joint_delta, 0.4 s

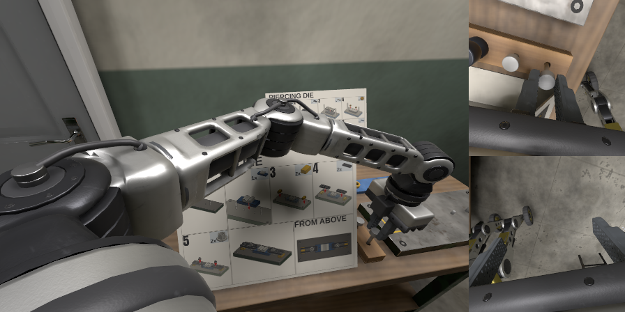R joints 101 -7 62 102 72 115 78, 305 -461 369, 0 0 -100, 0 -100 0, 110. L joints 85 14 -100 60 91 -78 19, 552 88 86, 0 0 -100, -46 -89 -1, 20. Torso joints 481. Base. Head 52 36. Camera 94 69 520, 50 64 -58, 79 -62 0

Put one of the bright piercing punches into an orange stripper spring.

L557504546409529415350480 B500500500 E500500
